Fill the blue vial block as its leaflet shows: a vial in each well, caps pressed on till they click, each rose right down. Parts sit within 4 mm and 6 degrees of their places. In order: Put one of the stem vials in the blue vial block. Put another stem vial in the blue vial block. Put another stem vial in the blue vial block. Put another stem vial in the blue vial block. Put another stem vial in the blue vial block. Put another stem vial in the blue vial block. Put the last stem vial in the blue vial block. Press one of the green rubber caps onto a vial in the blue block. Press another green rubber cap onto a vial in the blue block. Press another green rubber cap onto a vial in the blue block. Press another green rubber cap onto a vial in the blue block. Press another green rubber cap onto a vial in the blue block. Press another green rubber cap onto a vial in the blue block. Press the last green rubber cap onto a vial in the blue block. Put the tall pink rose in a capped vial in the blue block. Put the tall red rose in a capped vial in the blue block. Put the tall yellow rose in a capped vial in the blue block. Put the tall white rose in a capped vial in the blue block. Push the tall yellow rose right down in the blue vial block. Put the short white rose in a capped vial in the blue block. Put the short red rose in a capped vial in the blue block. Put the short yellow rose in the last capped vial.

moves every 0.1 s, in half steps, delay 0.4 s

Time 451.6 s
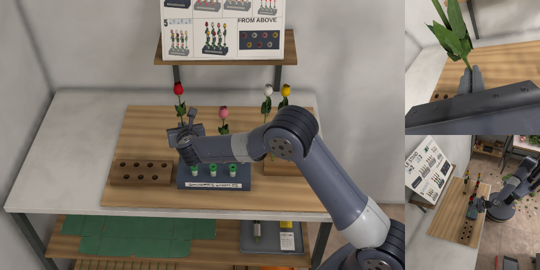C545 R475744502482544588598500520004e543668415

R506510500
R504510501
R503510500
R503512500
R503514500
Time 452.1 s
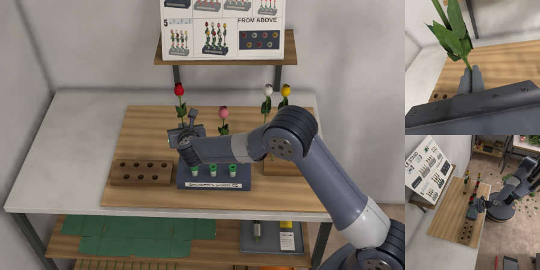C545 R475746502482544588598500520004e543668416

R503514500
R501508499
hold
hold
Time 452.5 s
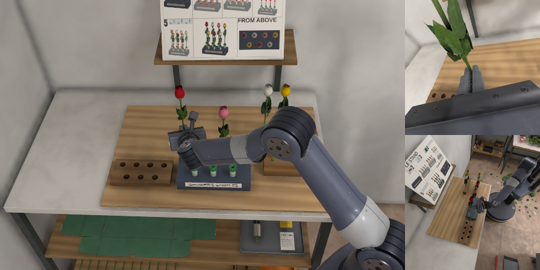C545 R475749503482544588598500520004e542669416

hold
R504508499
R504518499
R503526500
R501530501
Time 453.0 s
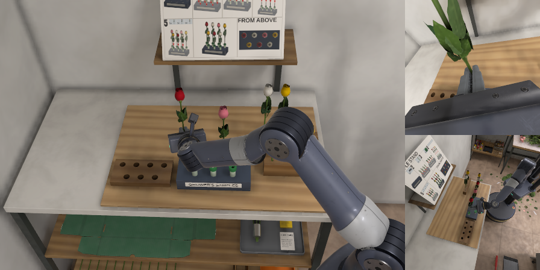C545 R475750503482544588598500520004e541670417

R503532500
R503532500
R501526499
R501524499
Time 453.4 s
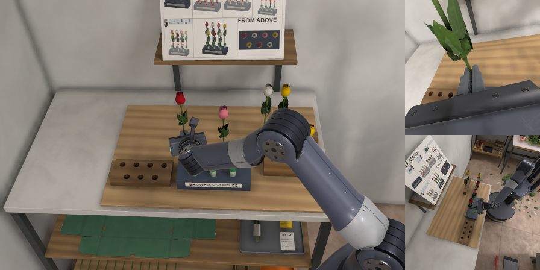C545 R475755503482544588598500520004e540672418

R503520497
R503520497
R503514500
R503510500
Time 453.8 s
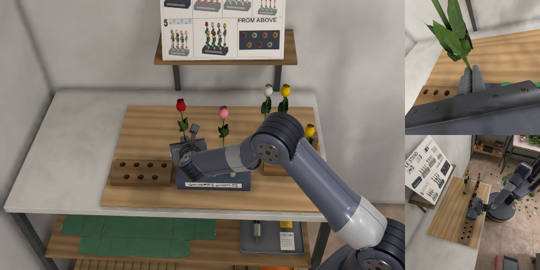C545 R475762503482544588598500520004e537676419

R503506500
R504504499
R504502499
hold
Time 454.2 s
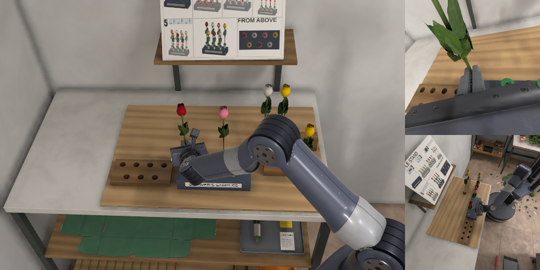C545 R475766503482544588598500520004e535679420

R503502500499500499500
hold
hold
R503502500500500500524
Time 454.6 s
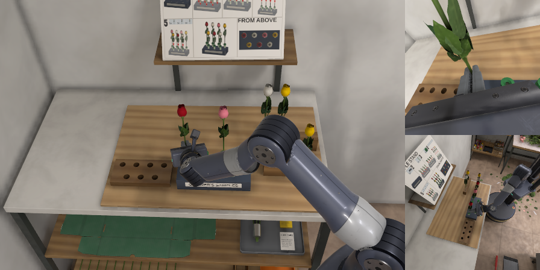C545 R475767502482544588598500520004e535679421

R503500500
hold
R504496499
R504496493
